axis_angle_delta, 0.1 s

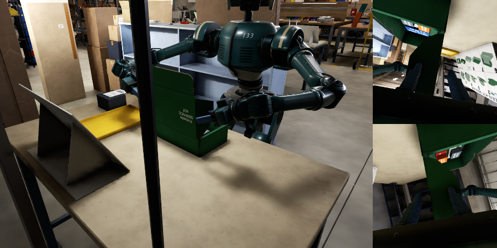R 522 -142 177, -1 91 -42, -100 1 5, 54. L 532 163 177, -1 -90 -43, 100 1 -4, 54. Base. Camera 1152 644 527, -66 -61 -43, -68 74 -1

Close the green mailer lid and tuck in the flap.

right position: -0.6 2.8 0.0; rotation: -0.07 -0.98 0.20 0.8
left position: -0.7 -2.9 0.0; rotation: 0.02 -1.00 0.08 0.5; gripper: 5.4
base: 0.0 0.0 0.0
